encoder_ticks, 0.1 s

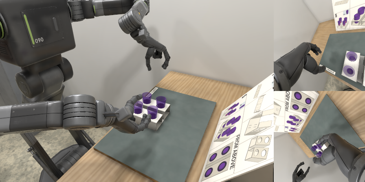R joints 54 35 -53 78 -79 58 -79, 558 -57 1020, -1 100 0, 34 0 -94, 56, tips 15 11 124, 23 82 125, 6 82 125, -10 40 66, -21 39 60. L joints 94 41 -99 112 57 -101 115, 475 216 1039, 1 2 -100, -69 -72 -2, 52, tips 15 -13 124, 24 -80 126, 6 -80 125, -10 -40 66, -22 -39 60. Torso joints 369. Base. Camera 789 -456 1359, -46 73 -52, 85 52 -3
2660,2444,1440,2934,1150,2706,1145,56,15,11,124,23,82,125,6,82,125,-10,40,66,-21,39,60,3123,2517,927,3325,2694,898,3360,52,15,-13,124,24,-80,126,6,-80,125,-10,-40,66,-22,-39,60,369,0,0,2048

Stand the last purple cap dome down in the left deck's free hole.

2661,2444,1440,2933,1150,2707,1145,56,15,11,124,23,82,125,6,82,125,-10,40,66,-21,39,59,3130,2558,930,3333,2690,910,3327,52,15,-14,124,24,-80,126,6,-80,125,-10,-40,66,-22,-40,60,369,0,0,2048
